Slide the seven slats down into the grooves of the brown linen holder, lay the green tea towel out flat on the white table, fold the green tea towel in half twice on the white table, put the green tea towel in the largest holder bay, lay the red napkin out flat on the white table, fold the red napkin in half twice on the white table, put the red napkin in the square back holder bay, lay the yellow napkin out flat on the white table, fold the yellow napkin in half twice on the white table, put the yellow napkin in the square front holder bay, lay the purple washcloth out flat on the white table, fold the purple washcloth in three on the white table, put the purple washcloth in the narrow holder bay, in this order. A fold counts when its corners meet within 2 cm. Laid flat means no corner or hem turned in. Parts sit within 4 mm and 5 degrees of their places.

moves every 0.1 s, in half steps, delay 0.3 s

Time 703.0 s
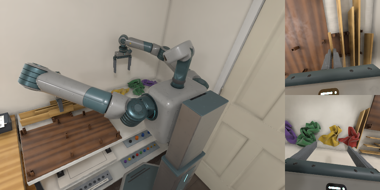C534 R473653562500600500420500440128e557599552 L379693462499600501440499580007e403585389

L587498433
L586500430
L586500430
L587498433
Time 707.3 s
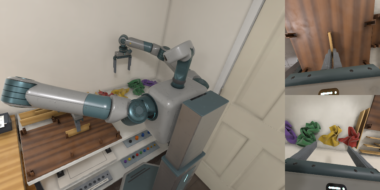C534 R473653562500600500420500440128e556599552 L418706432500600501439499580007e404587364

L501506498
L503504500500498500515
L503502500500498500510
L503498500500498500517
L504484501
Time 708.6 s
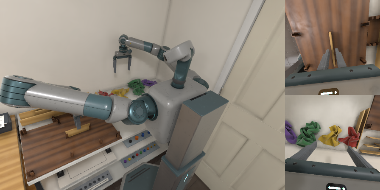C534 R473653562500600500420500440128e556599552 L418698432500600501439499579024e406584361

hold
hold
L492498507
L481496518
L462496536e495498539
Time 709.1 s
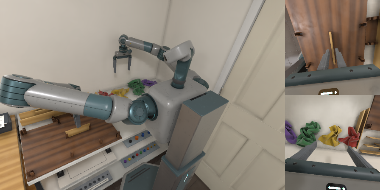C534 R473653562500600500420500440128e556599552 L418695432500600500439499579024e407582360

L446496552500502500500
L431496563
L424494570
L423494572
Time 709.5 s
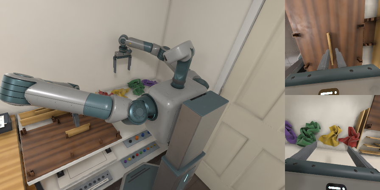C534 R473653562500600500420500440128e556599552 L415695434500600500439500579024e406582362

L423496572
L421496571
L418496571
L418496571500502503500
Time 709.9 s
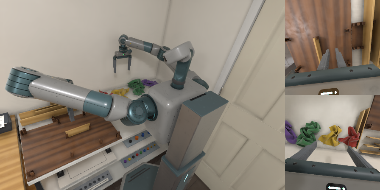C534 R473653562500600500420500440128e556599552 L402694445500600500439500579024e405581373

L420496572
L425498571
L432502566
L445510556
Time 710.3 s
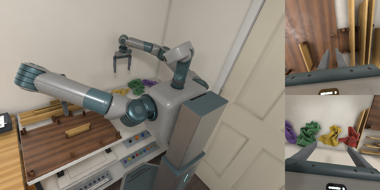C534 R473653562500600500420500440128e556599552 L388694457501600500439501580024e404583385

L459516544
L474516531e502522550
L484512521e506510542
Le505502529
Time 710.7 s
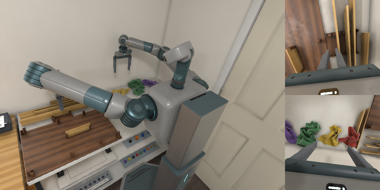C534 R473653562500600500420500440128e556599552 L376695468500600499440501580024e403587398

hold
hold
hold
L501506498500500500503e501506516
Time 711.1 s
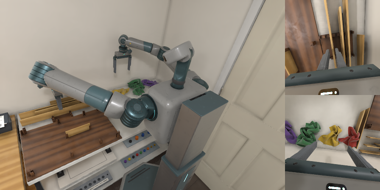C534 R473653562500600500420500440128e557599552 L372698473500600500440500580024e404589404

L500518500500500500497e503504525
L500532500e508502539
L500542500e514498551
L500540500e516498555
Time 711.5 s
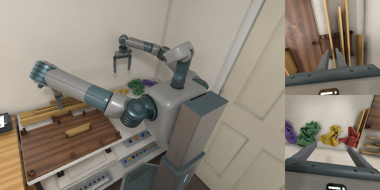C534 R473653562500600500420500440128e556599552 L372698473500600500440500580027e404589405

L500532500e515498549
L500518500502498501500e512500534
L501506498502498501503e505504519
hold
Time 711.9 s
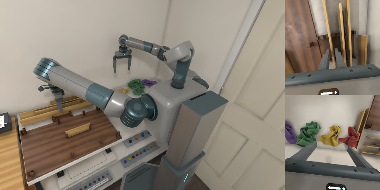C534 R473653562500600500420500440128e557599552 L371704473500600500440500580021e405588411

hold
L503498500500500500496
hold
hold
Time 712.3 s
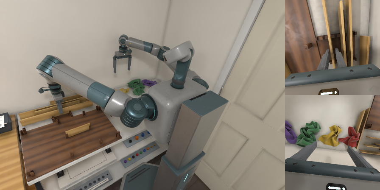C534 R473653562500600500420500440128e557599552 L371707473500600500439499580024e407587415

hold
hold
L503496500500500500480
hold
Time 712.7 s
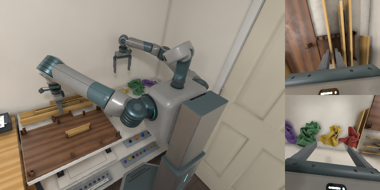C534 R473653562500600500420500440128e556599552 L371707473500600500439500580020e407587415

hold
hold
hold
hold
L502488501
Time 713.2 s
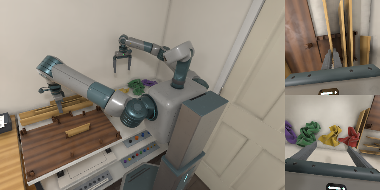C534 R473653562500600500420500440128e556599552 L371707473500600500439500580007e407587415

L502476501e498500493
L502458501e496494482
L503444500e499484479
L503432500e502476481
L504428498
L508428493
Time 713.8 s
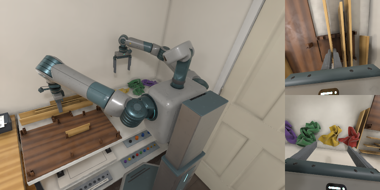C534 R473653562500600500420500440128e557599552 L371705473500600500439500580007e407586413

L515436484e502474471
L528450466e498478450
L541466446e496476436
L556482430
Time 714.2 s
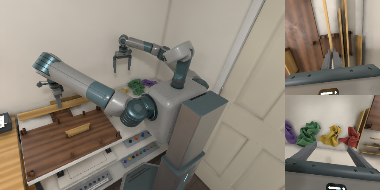C534 R473653562500600500420500440128e557599552 L371694473500600501439499579007e407581409

L565490419
L571496411
L574498410
L575498409
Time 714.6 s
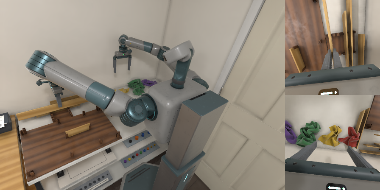C534 R473653562500600500420500440128e557599552 L377688465499600501439499579007e407575398

L574498410e513476430
L574498410
L572500412
L574500410499500502500
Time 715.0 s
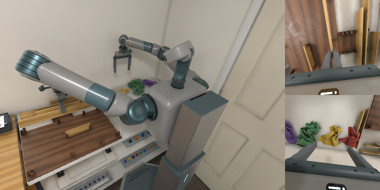C534 R473653562500600500420500440128e557599552 L388688451499600501439499580007e409570383

L572500409
L572498409e521488430
L572498409e522490429
L572498409e525490431
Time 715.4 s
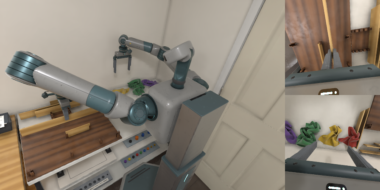C534 R473653562500600500420500440128e556599552 L400688436499600501439499579007e412566370

L571498411e527490432
L571498411e530490435
L574498410e535486438
L572500409e537484442
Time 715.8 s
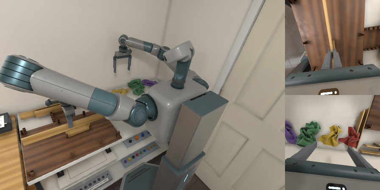C534 R473653562500600500420500440128e556599552 L412688421498600501439498580007e416564356

L562500422498502499500e532484454
L539498449e519488475
L519498475e508496493
Le500500503
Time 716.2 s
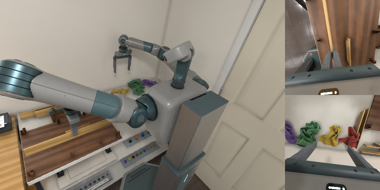C534 R473653562500600500420500440128e556599552 L424689406498600501439498580007e422562344

hold
hold
hold
R504496498
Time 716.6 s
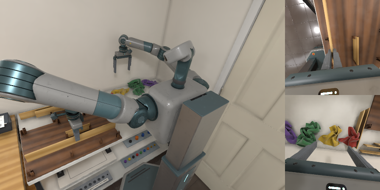C534 R473653562500600500420500440128e556599552 L429689400499600501440499580007e425560340

R503492500 L503498500
R503486500e494490498 Le486504505
R503478500e494480498 Le481504505
R503470500e496472499 Le474504505
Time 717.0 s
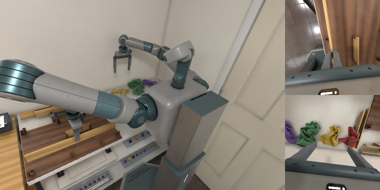C534 R473653562500600500420500440128e556599552 L429689400499600501440499580007e425560340

R504464498e496468499 Le472506504
R504458498e496462499 Le470508503
R504452498e496456499 Le469510501
R504448501e494452498 L503498500e467514500
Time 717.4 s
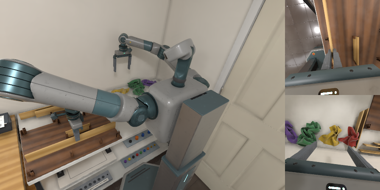C534 R473650562500600500420500440128e556596552 L429689400499600501440499580007e423560341

R503446500e494448498 Le468516499
R503444500e494448498 Le471518495
R503444500e494448498 Le475518493
R504444498e494448498 Le478518493
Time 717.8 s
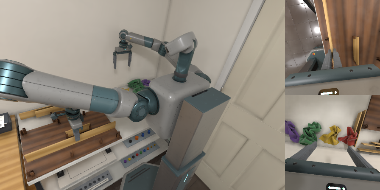C534 R473642562500600500420500440128e556589552 L429689400499600501440499580007e418561341

R504448498e494452498 Le482518491
R504452498e494454498 Le484518491
R504456501e494460498 Le487518490
R504462501e494466498 Le490516490
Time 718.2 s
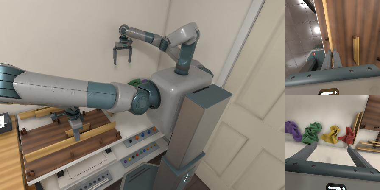C534 R473633562500600500420500440128e556580552 L429689400499600500440499580007e414563339

R504468501e494472498
R504476498e494480498 L501494498
R504484498
L503494500
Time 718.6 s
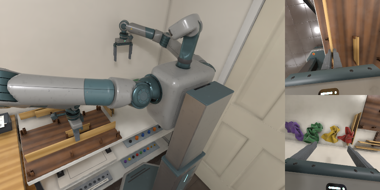C534 R473626562500600500420500440128e556572552 L429689400499600501440499580007e412566337

hold
hold
R503496500
hold
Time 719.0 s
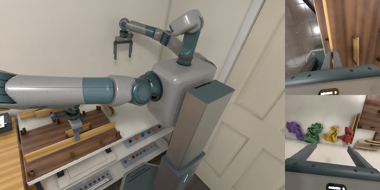C534 R473623562500600500420500440128e557569552 L428689400499600501440499580007e411567336

hold
L506498495
L511502488
L517506481500498500500
L522510474
L526512469498498499500
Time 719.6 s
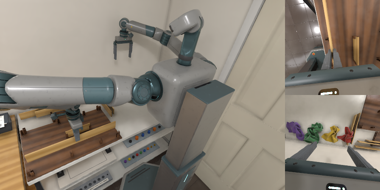C534 R473623562500600500420500440128e556569552 L429689400499600501440499580007e411567336

L526514469
L522516474
L517516481
L511512488
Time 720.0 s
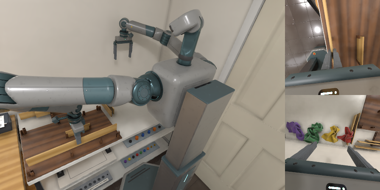C534 R473623562500600500420500440128e556569552 L431691396499600501439499580007e412567335

L506508492
hold
hold
hold
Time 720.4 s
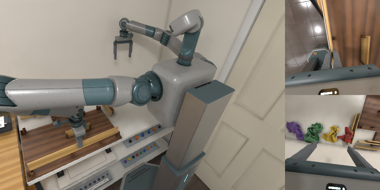C534 R473623562500600500420500440128e556569552 L434694393500600500439500579007e412569334

L503498500
L504500501
hold
L504500501
L503500500
